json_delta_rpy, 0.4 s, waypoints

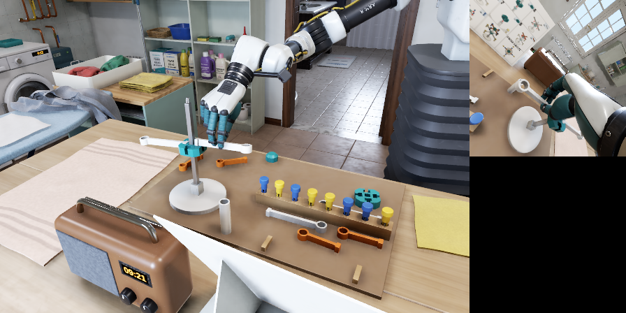R 490 -653 190, 17 -20 -96, 95 -21 22, 3, tips 16 37 124, 25 56 126, 7 55 125, -10 43 56, -22 42 51. Base. Camera 1180 -436 553, -84 -22 -49, -23 97 -4

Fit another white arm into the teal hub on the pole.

{"arm": {"position": {"x": -2.6, "y": 0.2, "z": -4.8}, "rotation": {"roll": -1.4, "pitch": 6.3, "yaw": 0.0}, "grip": 0.00, "thumb": {"thumb_x": 1.2, "thumb_y": 12.2, "thumb_z": -4.1}, "index": {"index_x": -2.2, "index_y": -6.3, "index_z": -3.0}, "middle": {"middle_x": -0.7, "middle_y": -6.0, "middle_z": -2.9}, "ring": {"ring_x": -0.1, "ring_y": 0.3, "ring_z": -0.1}, "little": {"little_x": 0.7, "little_y": -0.8, "little_z": 0.5}}}
